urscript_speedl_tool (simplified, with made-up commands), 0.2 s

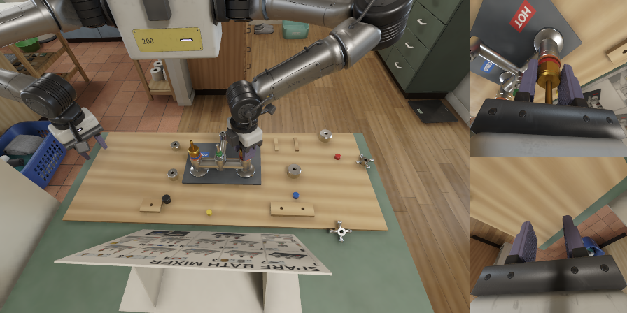R -414 466 416, 0 100 0, -68 0 -73, 40. L 4 513 430, 0 100 0, 53 0 -85, 31. Base. Camera 1485, -4 78 62, 100 5 0

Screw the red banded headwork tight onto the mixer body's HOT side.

right: speedl(in_tool([0.000, 0.000, 0.000, 0.00, 0.00, 0.00]), a=5)
right: rq_move(147)
left: speedl(in_tool([-0.001, 0.004, 0.000, 0.00, 0.00, 0.04]), a=5)
left: rq_move(132)
set_base([0.000, 0.000, 0.00])
